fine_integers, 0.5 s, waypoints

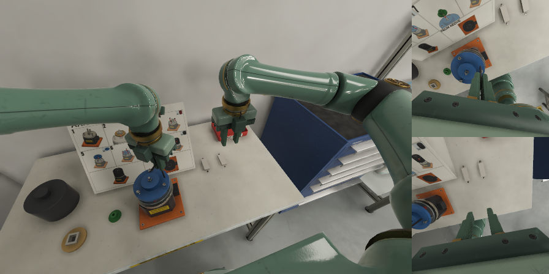R 423 -202 260, 0 0 -100, -2 -100 0, 30. L 411 20 242, 1 -1 -100, -63 -77 0, 4. Base. Camera 120 -25 629, 66 -21 -72, -31 -95 0
42258,-20194,26028,31393,-282,11,3047,41059,2047,24196,29549,-10572,121,436,0,0,0

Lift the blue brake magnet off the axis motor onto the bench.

42216,-20189,26038,31392,-281,17,3047,39169,2560,24815,29554,-10593,72,0,4,-22,-1
